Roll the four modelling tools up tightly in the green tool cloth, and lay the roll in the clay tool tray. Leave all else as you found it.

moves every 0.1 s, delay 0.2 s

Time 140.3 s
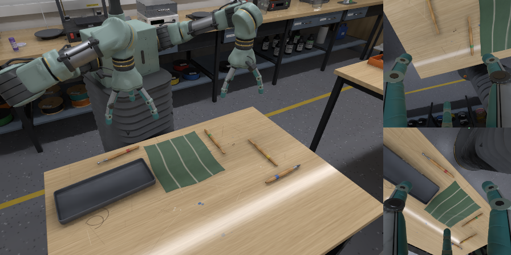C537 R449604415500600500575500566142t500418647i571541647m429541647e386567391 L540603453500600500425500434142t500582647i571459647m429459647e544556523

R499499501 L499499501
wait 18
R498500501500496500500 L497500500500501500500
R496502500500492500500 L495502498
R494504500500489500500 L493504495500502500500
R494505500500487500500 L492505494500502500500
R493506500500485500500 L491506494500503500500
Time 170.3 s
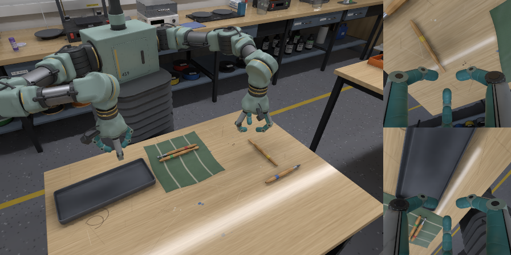C537 R436633398500600500456500590038t500473633i523513633m477513633e365579390 L550632427500600500412500452038t500527633i523487633m477486633e535574496

L501499513500498500500 B505500493
L501499517500498500500 B507500490
L502499522500497500500 B509500488
L502498526500497501500 B511500486
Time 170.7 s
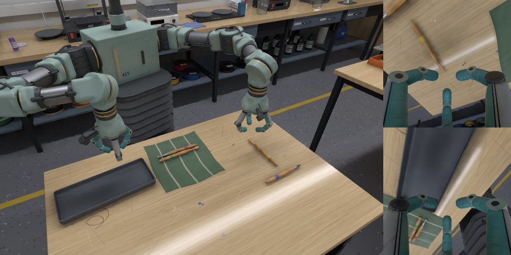C537 R434633396500600500457500590038t500473633i523513633m477513633e364579390 L550632427500600500412501452038t500527633i523487633m477486633e538573496

L503499529500496501500 B513500484
L503499532500496500500 B514500482
L503499535500496500500 B515499480
L503499537500495500500 B515499479
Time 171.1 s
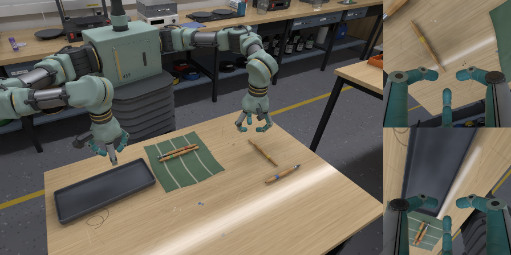C537 R432633391500600500462500592038t500473633i523513633m477513633e362579388 L550632426500600500412500452038t500527633i523487633m477486633e547573497

L503498537500495500500 B516500479
L503499538500495500500 B516500479
L504499538500495501500 B516500479
L504499537500495501500 B515500479
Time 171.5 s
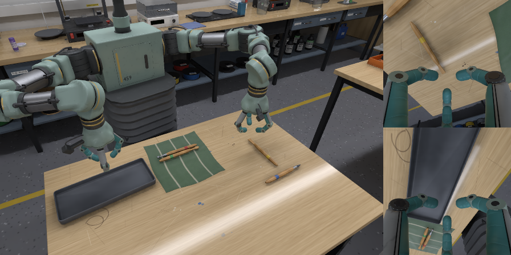C537 R428633385500600500468500595038t500473633i523513633m477513633e357579387 L550632426501600500412501452038t500527633i523487633m477486633e557573497

L503498535500496501500 B515500480
L503499533501496500500 B514499482
L503499529501496500500 B512499484
L502499526501496500500 B511500485
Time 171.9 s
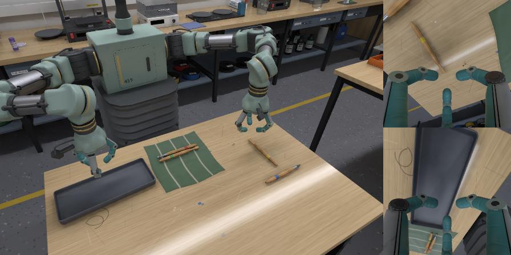C537 R424633380500600500473500596038t500473633i523513633m477513633e353579385 L550632426500600500412500452038t500527633i523487633m477486633e565573496

L501498523500497500500 B509500487
L502499518 B507500490
L501499513500499500500 B505500493
L500498509500499500500 B503500496
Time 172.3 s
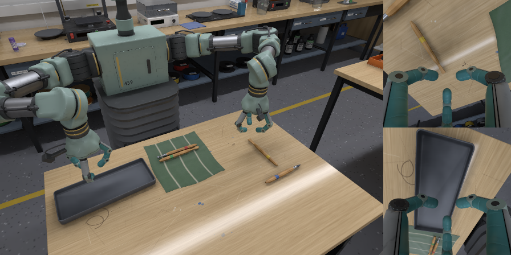C537 R421633377500600500477500597038t500473633i523513633m477513633e351579385 L550632426500600500412500452038t500527633i523487633m477486633e569574495

hold
hold
hold
hold
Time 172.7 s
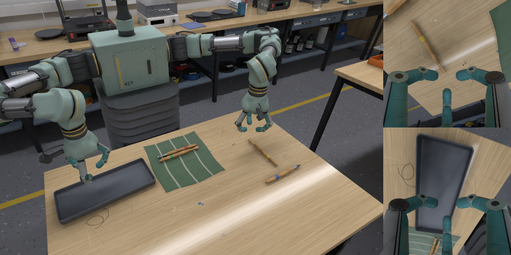C537 R420633376500600500478500597038t500473633i523513633m477513633e350579385 L550632427500600500412500452038t500527633i523487633m477486633e569574495

L503501498
L506504495
L510506492
L511507490
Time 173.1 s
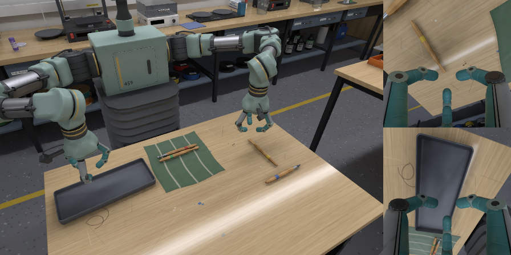C537 R420633376500600500478500597038t500473633i523513633m477513633e350579385 L551633426500600500412500452038t500527633i523487633m477486633e569574494

L513508489
L514509488500501500500
L516509487
L516509487
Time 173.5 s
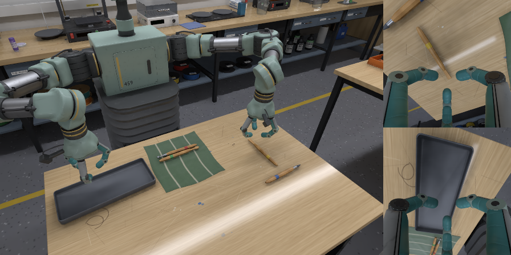C537 R420633376500600500478500597038t500473633i523513633m477513633e350579385 L556636422500600500412500452038t500527633i523487633m477486633e569576491

L515511488
L513513489499501499500
L510515492
L507515495
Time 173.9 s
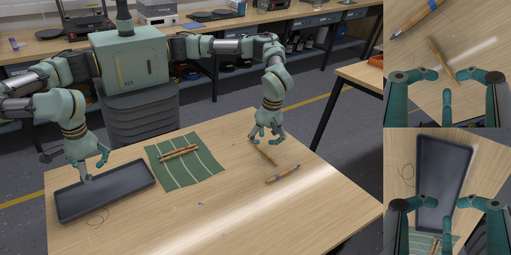C537 R420633376500600500478500597038t500473633i523513633m477513633e350579385 L562641417500600500412500453038t500527633i523487633m477486633e568578487

L503515499
L500513500
L499508501
hold
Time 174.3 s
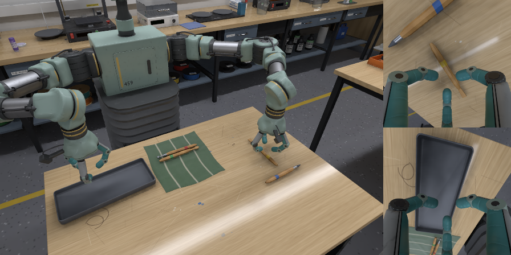C537 R420633376500600500478500597038t500473633i523513633m477513633e350579385 L564647415500600500412500453038t500527633i523487633m477486633e567581486

hold
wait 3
L498499501
hold
hold
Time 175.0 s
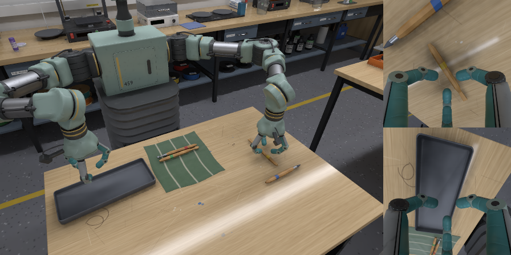C537 R420633376500600500478500597038t500473633i523513633m477513633e350579385 L563648415500600500412500453038t500527633i523487633m477486633e567582486

hold
L500500501
L500502501
L500504501
L500505501
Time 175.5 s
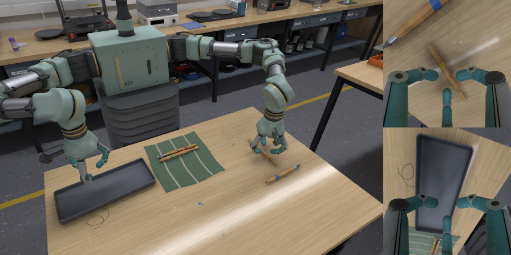C537 R420633376500600500478500597038t500473633i523513633m477513633e350579385 L563648415500600500411500453038t500527633i523487633m477486633e567582486

L500506501
L499506501
L499505501
L500503501
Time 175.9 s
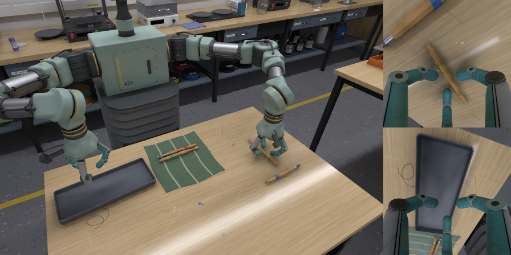C537 R420633376500600500478500597038t500473633i523513633m477513633e350579385 L563651415500600500412500453038t500527633i523487633m477486633e567583486

L500502501
hold
hold
hold
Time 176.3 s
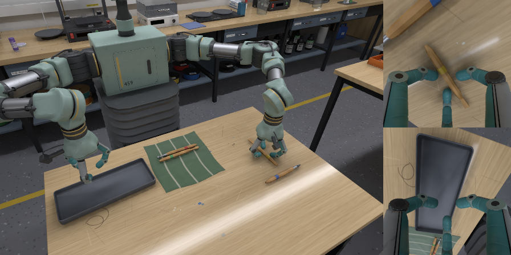C537 R420633376500600500478500597038t500473633i523513633m477513633e350579385 L564652415501600500412500453038t500527633i523487633m477486633e567584486

Lt500494500i495503500m504503500
hold
Lm504503500
Lt500497500i495503500m505502500
Lt500497500i495503500m505502500
Lm505502500
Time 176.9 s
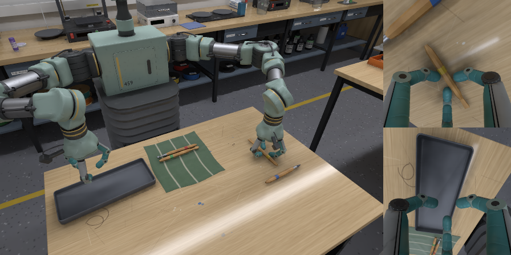C537 R420633376500600500478500597038t500473633i523513633m477513633e350579385 L564652415500600500411500453027t500521633i519489633m481489633e567584486

Lt500497500i495503500m504503500
Lt500496500i495503500m504503500
Lt500501500i499500500m504503500
Lm505503499
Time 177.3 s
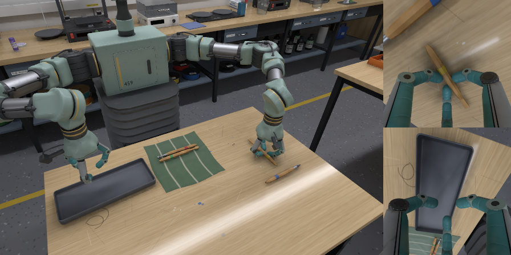C537 R420633376500600500478500597038t500473633i523513633m477513633e350579385 L563652415501600500411500453017t500518633i513492633m486491633e567584486

Lm505503499
Lt500498499i499502499m501501499
L499496501t500495498i496503497m502502498
L499493501i494504496m502502497
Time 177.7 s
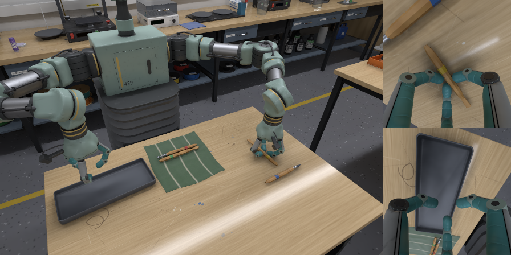C537 R420633376500600500478500597038t500473633i523513633m477513633e350579385 L564652415500600500411500453015t500520633i513492633m490494633e567584486

L500489501t500495498m503503498
L500488501i498503499
L499488501i498503499m503503498
L499489501
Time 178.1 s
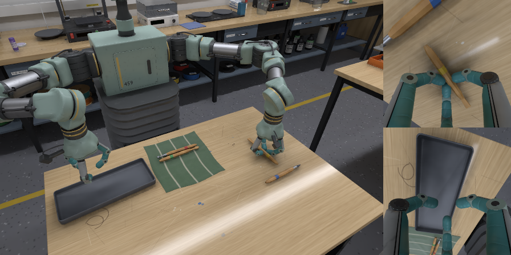C537 R420633376500600500478500597038t500473633i523513633m477513633e350579385 L564650415501600500411500454010t500518633i508494630m491494632e567583486

L499487501
L500483501
L499480501500498500500
L498478501500495500500
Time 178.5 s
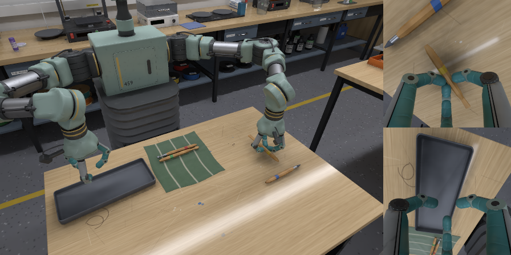C537 R420633376500600500478500597038t500473633i523513633m477513633e350579385 L563646415501600500412500453010t500518633i508494631m492494631e567580486

L493478502500491500500
L485481503500488500500
L477486503500485500500
L471493503500483500500
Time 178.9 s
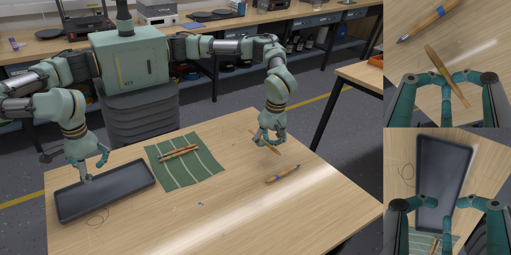C537 R420633376500600500478500597038t500473633i523513633m477513633e350579385 L562638415500600500415500447010t500518633i508494631m492494631e567576486

L468497503500482500500
L466499504500482501500
L465498504500481501500
L463498504500480501500
